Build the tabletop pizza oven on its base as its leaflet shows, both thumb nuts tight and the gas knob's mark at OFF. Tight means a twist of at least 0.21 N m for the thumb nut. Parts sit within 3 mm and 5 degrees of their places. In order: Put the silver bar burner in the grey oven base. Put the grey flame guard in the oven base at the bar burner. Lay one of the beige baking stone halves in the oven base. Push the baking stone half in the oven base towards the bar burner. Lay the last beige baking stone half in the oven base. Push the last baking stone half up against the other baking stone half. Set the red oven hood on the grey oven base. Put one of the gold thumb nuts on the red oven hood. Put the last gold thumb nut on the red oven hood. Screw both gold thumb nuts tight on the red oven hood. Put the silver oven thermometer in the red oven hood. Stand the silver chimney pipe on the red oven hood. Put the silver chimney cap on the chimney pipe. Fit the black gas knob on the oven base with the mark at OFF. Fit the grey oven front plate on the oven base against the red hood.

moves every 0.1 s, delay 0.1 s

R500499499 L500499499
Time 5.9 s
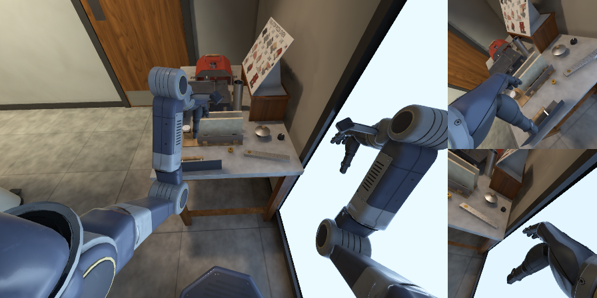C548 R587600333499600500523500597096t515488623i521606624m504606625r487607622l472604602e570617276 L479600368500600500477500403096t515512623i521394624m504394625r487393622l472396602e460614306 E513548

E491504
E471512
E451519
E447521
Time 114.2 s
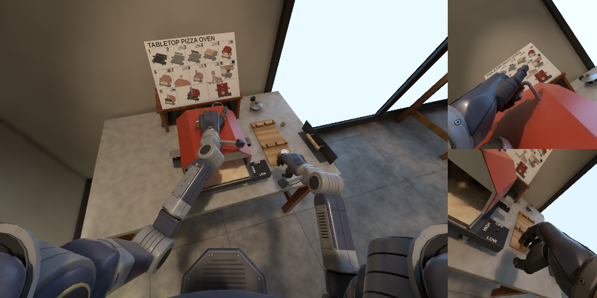C553 R560656338496598520483480596034t515522624i521571625m504571625r487572622l473574609e566631228 L489631383498571570508570429000t566405579i521461569m505461559r488463559l472459572e451631263 E500553

Li501500497m500498497
Lr500499498l500500499
Li500500497
hold
Li500500497m500498497r500499498l500500499
L499495497
hold
Li500500497r500499498l500500499
Lm500498497
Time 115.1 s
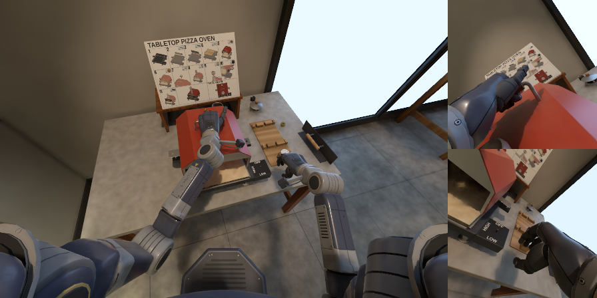C553 R560656338496598520483480596034t515522624i521571625m504571625r487572622l473574609e566631228 L489631383498571570508570429000t566405579i522462568m505462558r488463558l472459570e451631263 E500553

hold
Li500499496r500499498l500500499
L499495499499499500500m500498497
L499495500500498498500
L499496501501498498500i500500497r500499498l500500499
L500498500500499499500
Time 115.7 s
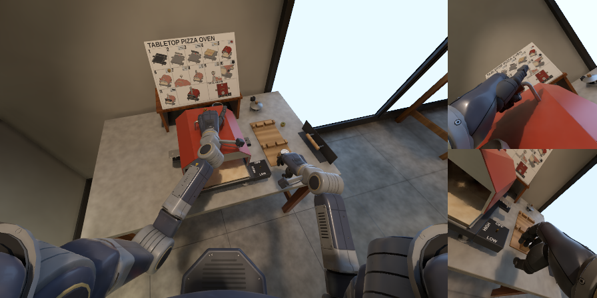C553 R560656338496598520483480596034t515522624i521571625m504571625r487572622l473574609e566631228 L489631384498571571511570430000t566405579i522462567m505462558r488463557l472460570e451631264 E500553

L500498499m500498497
L500499498i500499497r500499498l500500499
L500499498
L499498498
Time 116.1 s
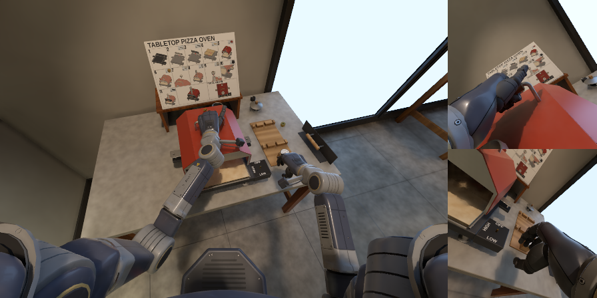C553 R560656338496598520483480596034t515522624i521571625m504571625r487572622l473574609e566631228 L489632385499570571512571430000t566404579i522463567m505462557r488464556l472460569e451631264 E500553

Ll500500499
L498496497r500499498
L499496496
L501496495m500498497
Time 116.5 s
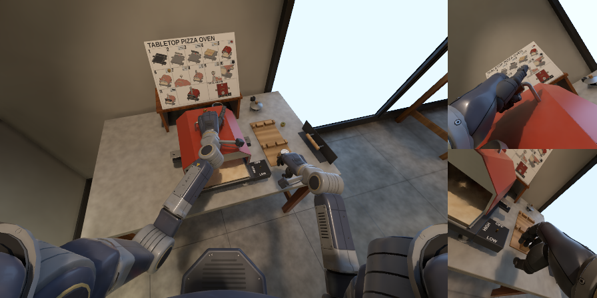C553 R560656338496598520483480596034t515522624i521571625m504571625r487572622l473574609e566631228 L488633385499570571512571430000t566404579i521463567m505462557r488464556l472460569e451631264 E500553

L502497496i501499497
L502497497
L501497499
L500497500r500499498l500500499
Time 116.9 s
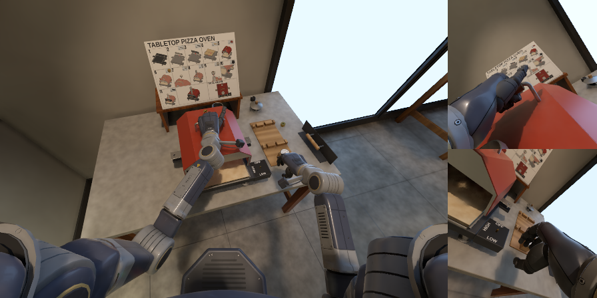C553 R560656338496598520483480596034t515522624i521571625m504571625r487572622l473574609e566631228 L489633385499570571513571430000t565404579i522463566m505462557r488464556l472460569e451631264 E500553

L499497499
L497497498
L497497496
L498496495i500500497l500500499
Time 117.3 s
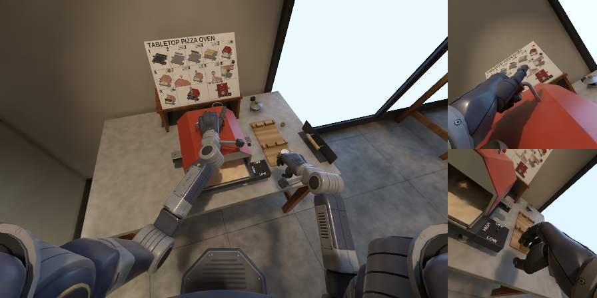C553 R560656338496598520483480596034t515522624i521571625m504571625r487572622l473574609e566631228 L488634385499570571513571430000t565404579i522463566m505462557r488464556l472460569e451631264 E500553

L500496495
L501496496r500499498
L501498497l500500499
L500499499i500499497
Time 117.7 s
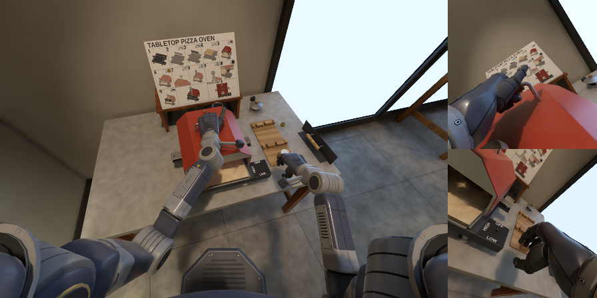C553 R560656338496598520483480596034t515522624i521571625m504571625r487572622l473574609e566631228 L489634385499570571513571431000t565404579i522463566m505462556r488464555l472461568e451631264 E500553

L499500499r500499498
L498502498
L498504497l500500499
L497505497
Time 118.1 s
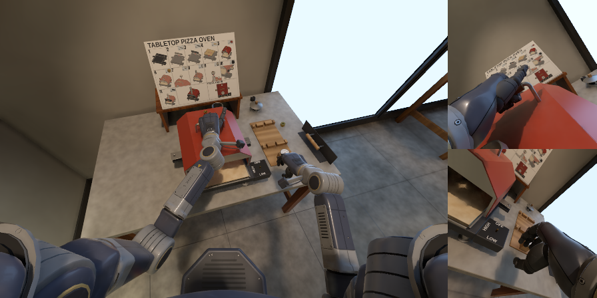C553 R560656338496598520483480596034t515522624i521571625m504571625r487572622l473574609e566631228 L489635385498570571512571431000t565404579i522463566m505462556r488464555l472461568e451631264 E500553

L496507498499500500500
L496508498l500500499
L494507498i500500497r500499498
L498496498498500501500l500500499
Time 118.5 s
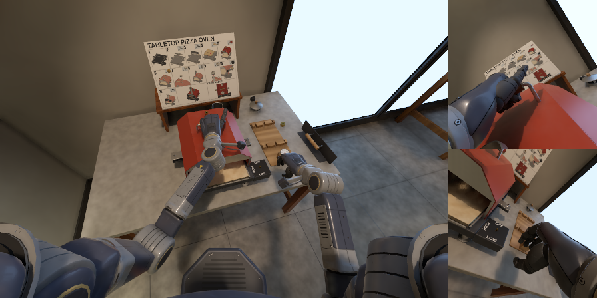C553 R560656338496598520483479596034t515522624i521571625m504571625r487572622l473574609e565631228 L490636385498570571512571430000t565404579i522463565m505462556r488464555l472461567e451631265 E500553

hold
Ll500500499
Li500499497r500499498
Ll500500499
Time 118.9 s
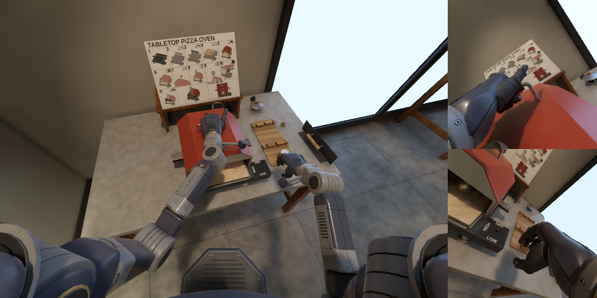C553 R560656338496598520483480596034t515522624i521571625m504571625r487572622l473574609e566631228 L490636385497571570512570430000t565404579i522464565m505462556r489464554l472461567e451631264 E500553

hold
hold
L498496498499501500500l500500499
L498496499499502500500
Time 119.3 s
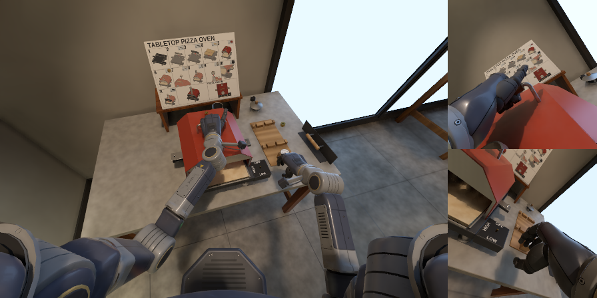C553 R560656338496598520483480596034t515522624i521571625m504571625r487572622l473574609e566631228 L490636385498571571512570430000t565404579i522464565m505462555r489464554l472461566e451631264 E500553

L497496500
L497497499499502501500l500500499
L498497499
L499498499499502500500
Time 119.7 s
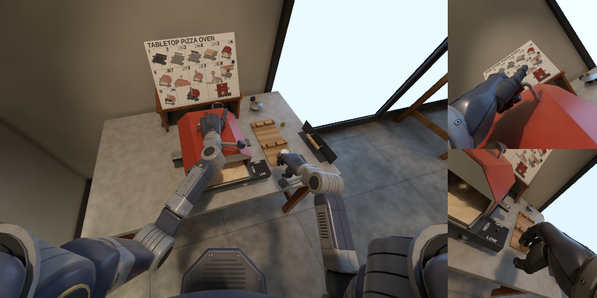C553 R560656338496598520483480596034t515522624i521571625m504571625r487572622l473574609e566631228 L490636385499571571511570430000t565404579i522464565m505462555r489464554l472461566e451631264 E500553

L499497499
L499496499499502501500
L500496500
L500497500500503501500
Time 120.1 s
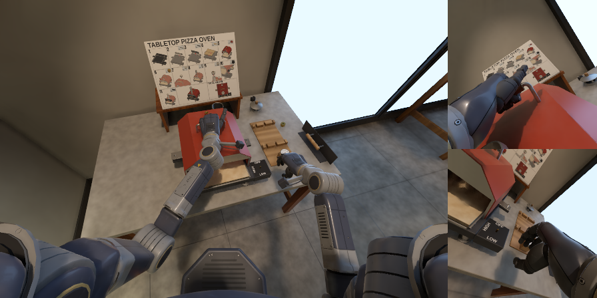C553 R560656338496598520483480596034t515522624i521571625m504571625r487572622l473574609e566631228 L489637386500571571511570430000t564403579i522464565m505463555r489464554l472462566e451631265 E500553

L500498498i500499497r500499498l500500499
L499499498500502501500
L498500497499501501500
L498500496499501500500l500500499
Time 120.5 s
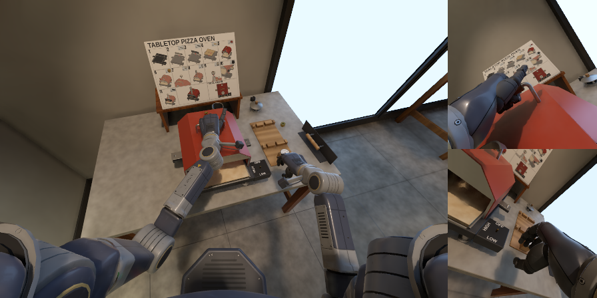C553 R560656338496598520483480596034t515522624i521571625m504571625r487572622l473574609e566631228 L489637386500570571512571430000t564403579i522464564m505463555r489464553l472462566e451631264 E500553

L498501496
L498501496499502500500
L498500497
L498499498498502501500
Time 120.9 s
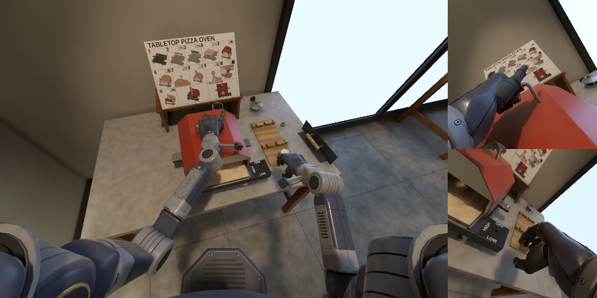C553 R560656338496598520483480596034t515522624i521571625m504571625r487572622l473574609e566631228 L489638386502569572514571431000t564403579i522464564m505463555r489464553l472462566e450631263 E500553

Ll500500499
hold
L499496498499500501500i501500497
hold
hold
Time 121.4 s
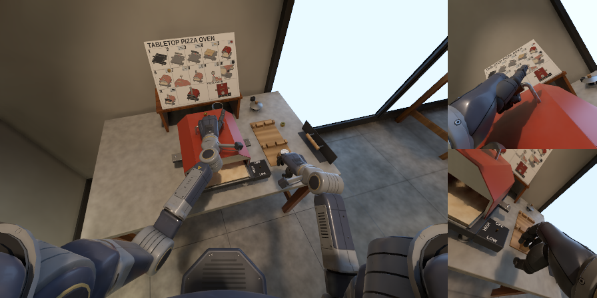C553 R560656338496598520483480596034t515522624i521571625m504571625r487572622l473574609e566631228 L489638385501569572515571431000t565404579i522464564m505463555r489464553l472462565e451631263 E500553

L499496497i500499497
Lm501498497
L499499499501501500500i500498503m501499504r500501504l500499503
Li500489523m500494528r500494527l499490515
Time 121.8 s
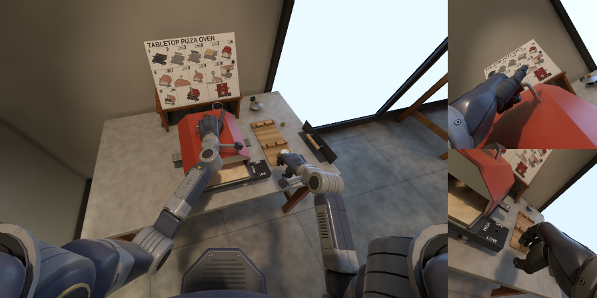C553 R560656338496598520483480596034t515522624i521571625m504571625r487572622l473574609e566631228 L489638386502569572515571432000t565404579i522464564m505463555r489465554l472462566e450631263 E500553

Li500468535m500471549r499472547l497475524
Li501460533m500459546r498461543l496472520
Li501463518m500455528r498461525l497483508
Li501484507m500478509r499482507l499493502
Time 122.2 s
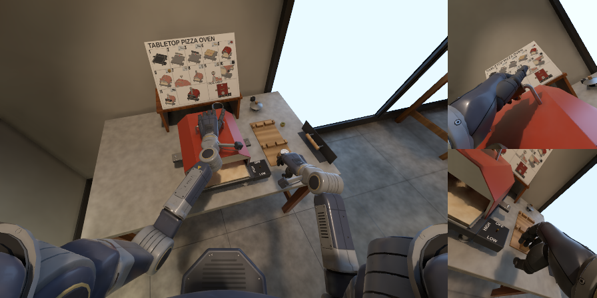C553 R560656338496598520483480596034t515522624i521571625m504571625r487572622l473574609e566631228 L489637386502568573514572432000t564404580i523422604m505420610r487425605l469435590e451631264 E500553

L500502497499500500500i501493502m500490503r500492502l500496501
hold
L500502499i500499500
L500504501499502500500
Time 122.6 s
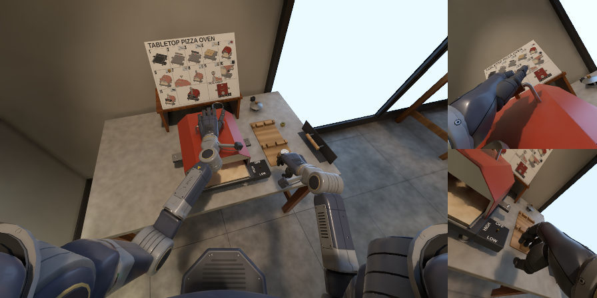C553 R560656338496598520483479596034t515522624i521571625m504571625r487572622l473574609e566631229 L489638386502569572514571431000t564404580i523420605m505416611r487422606l469431591e450631264 E500553

hold
Lt501501500
hold
L498503500
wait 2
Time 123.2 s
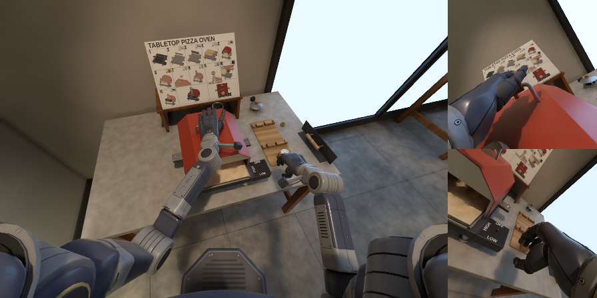C553 R560656338496598520483480596034t515522624i521571625m504571625r487572622l473574609e566631229 L489638386503570572513571431000t564404579i523420605m505416611r487422606l469431591e450631264 E500553

L499499499t501502501
L498492498
L498485494
L498479488t501500500
L498477482t500499500
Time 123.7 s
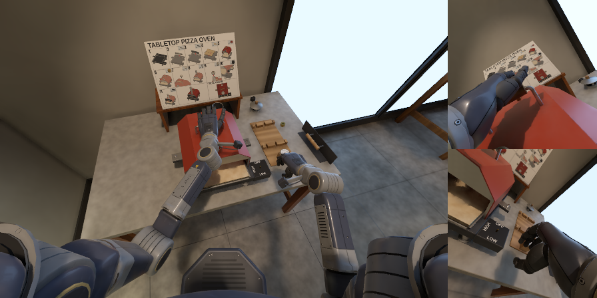C553 R560656338496598520483480596034t515522624i521571625m504571625r487572622l473574609e566631228 L488632384503570572513571431000t565406580i523420605m505416611r487422606l469431591e450631262 E500553

L498477479
L498479480
L499483483
L500489489
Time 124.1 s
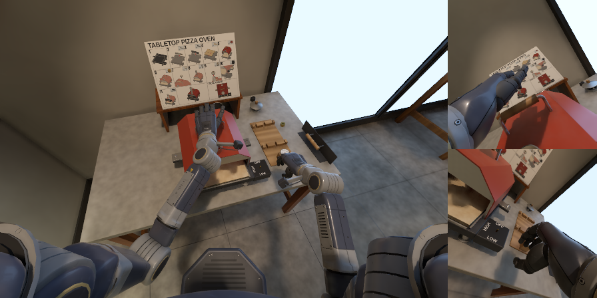C553 R560656338496598520483479596034t515522624i521571625m504571625r487572622l473574609e566631229 L488624376503570572513571431000t565405580i523420605m505416611r487422606l469431591e449632258 E500553

L500495495
hold
hold
hold
hold
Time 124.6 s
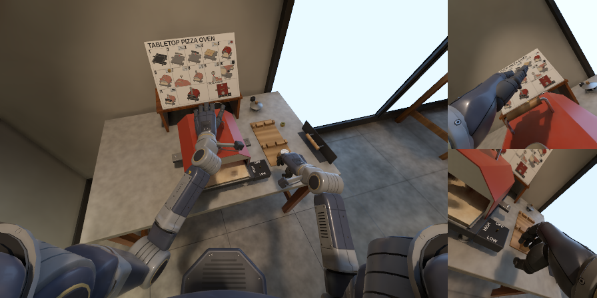C553 R560656338496598520483480596034t515522624i521571625m504571625r487572622l473574609e566631229 L488622375503570572513571431000t565405580i523420605m505416611r487422606l469431591e449633257 E500553

L499500499
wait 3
B503501500
B512503500
B523506500
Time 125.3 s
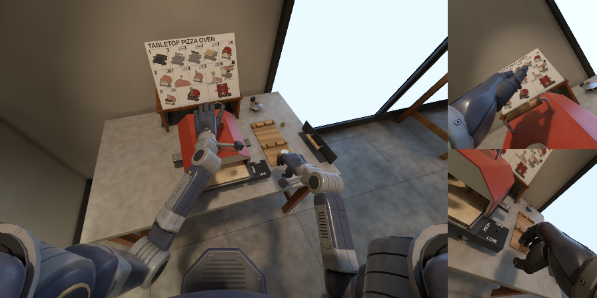C553 R560656339496598521483479596034t515522624i521571625m504571625r487572622l473574609e566631230 L488622375503569572513571431000t565405580i523420605m505416611r487422606l469431591e449633258 E500553

L498502503500500500500 B534509500
B543512500
B549514500
B552514500
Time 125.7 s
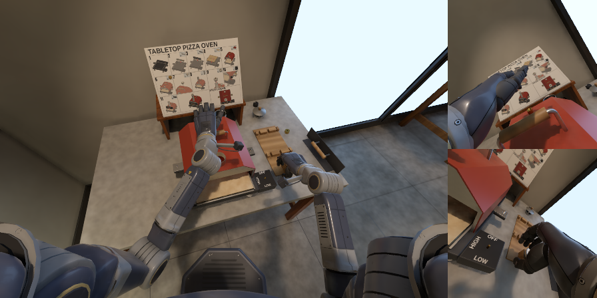C553 R560656339496598520483479596034t515522624i521571625m504571625r487572622l473574609e565631229 L488623375503569572513571431000t565405580i523420605m505416611r487422606l469431591e448633258 E500553

B553514500
B552514500
B548513500
B541511500
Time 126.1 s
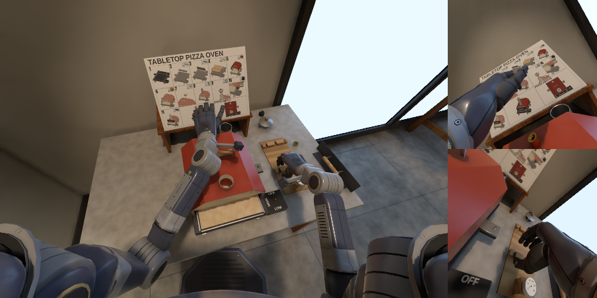C553 R560656338496598520483480596034t515522624i521571625m504571625r487572622l473574609e566631228 L488623374503570572513571431000t565405580i523420605m505416611r487422606l469431591e449633257 E500553

L500498498 B532509500
B521506500
B510503500
hold
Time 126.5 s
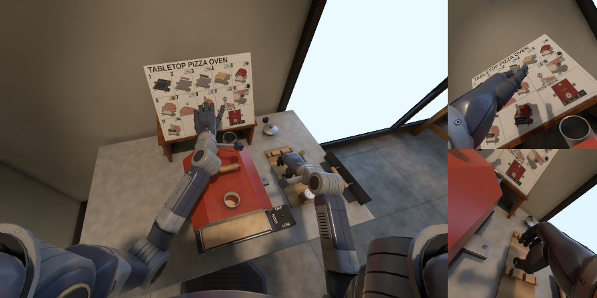C554 R560656337496598520483480597034t515522624i521571625m504571625r487572622l473574609e567631227 L488622374503570572513571431000t565405580i523420605m505416611r487422606l469431591e449633256 E500553

hold
hold
hold
hold
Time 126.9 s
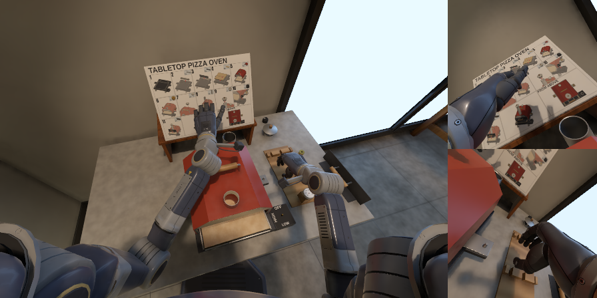C553 R560656338496598520483480596034t515522624i521571625m504571625r487572622l473574609e566631229 L488622375503569572513571431000t565405580i523420605m505416611r487422606l469431591e449633258 E500553

hold
hold
hold
hold
